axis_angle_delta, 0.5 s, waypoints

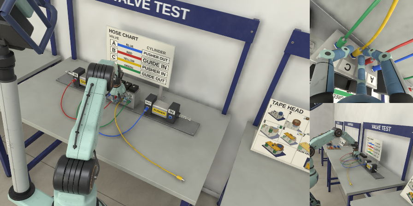R 653 265 74, 34 5 -94, -25 97 -4, 19, tips 0 -29 147, 10 6 146, -10 6 147. Base. Camera -432 -418 1032, 74 31 -60, 46 -88 11

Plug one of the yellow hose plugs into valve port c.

position: 0.0 0.0 -0.8; rotation: -0.14 -0.65 -0.75 5.6; gripper: 1.9; index: 0.0 0.0 0.0; middle: 0.0 0.0 0.0
base: 0.0 0.0 0.0
